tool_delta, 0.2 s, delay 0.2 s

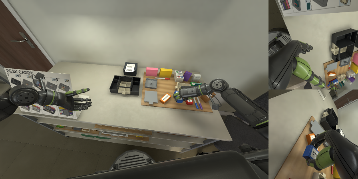R 308 537 363, -2 96 27, -99 -5 10, 34, tips 15 22 124, 23 70 125, 6 71 125, -10 41 57, -22 42 52. L -246 411 298, 88 24 41, 29 -95 -7, 96, tips 15 12 123, 21 -106 124, 4 -106 125, -13 -107 122, -28 -104 102. Base. Head -8 50. Camera 617, 0 77 64, 100 0 0

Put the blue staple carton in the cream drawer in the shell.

R507610491500505501485t501522494i500489498m500490497r500500500l500500500 L501499499 B500500500 E500499
